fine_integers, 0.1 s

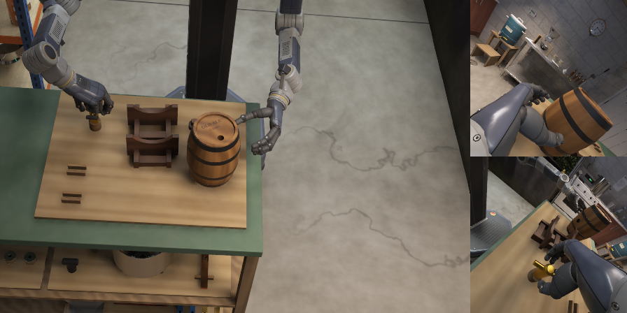R 442 -349 94, 0 0 -100, 3 100 0, 43, tips 15 18 124, 24 76 125, 6 76 125, -10 40 66, -21 39 59. L 537 80 121, 46 -88 -14, -88 -47 0, 79, tips 15 0 124, 21 -94 125, 4 -94 125, -12 -95 122, -27 -93 108. Base. Camera 1653 -117 1543, -59 9 -80, 3 100 9
44185,-34881,9371,-412,-31376,8,4319,1518,1798,12407,2351,7584,12539,622,7649,12536,-987,4014,6553,-2113,3922,5932,53661,7981,12138,16854,-10137,14611,7946,1516,17,12417,2096,-9429,12525,413,-9429,12531,-1246,-9519,12156,-2691,-9258,10788,0,0,0

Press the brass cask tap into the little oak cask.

44219,-34833,8903,-418,-31384,6,4404,1529,1722,12397,2350,7656,12529,622,7746,12527,-987,4015,6659,-2068,3870,5988,53654,7977,12143,16853,-10138,14613,7930,1527,45,12415,2095,-9370,12525,411,-9445,12531,-1248,-9502,12157,-2819,-9598,10637,-1,0,1
